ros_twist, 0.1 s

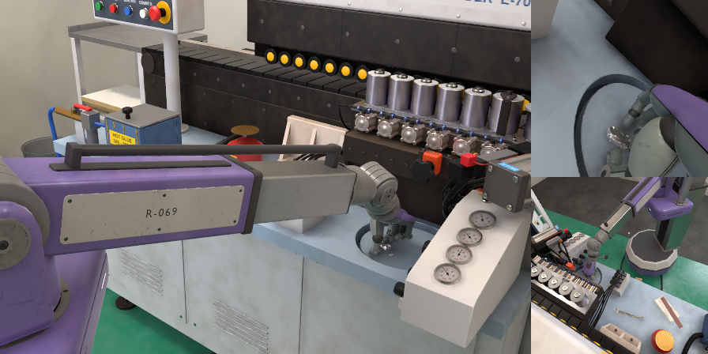R 678 438 21, 1 0 -100, 67 74 1, 14, tips 17 25 104, 17 71 105, 7 37 86, -8 31 78, -18 32 70. Camera 297 -590 669, 11 90 -41, 99 -11 2

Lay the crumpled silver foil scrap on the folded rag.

twist: {linear: {x: 0.000, y: 0.000, z: 0.000}, angular: {x: 0.00, y: 0.00, z: 0.00}}
gripper: {position: 0.007}
thumb: {thumb_x: 0.000, thumb_y: 0.000, thumb_z: 0.000}
index: {index_x: 0.000, index_y: 0.000, index_z: 0.000}
middle: {middle_x: 0.000, middle_y: 0.000, middle_z: 0.000}
ring: {ring_x: 0.000, ring_y: 0.000, ring_z: 0.000}
little: {little_x: 0.000, little_y: 0.000, little_z: 0.000}
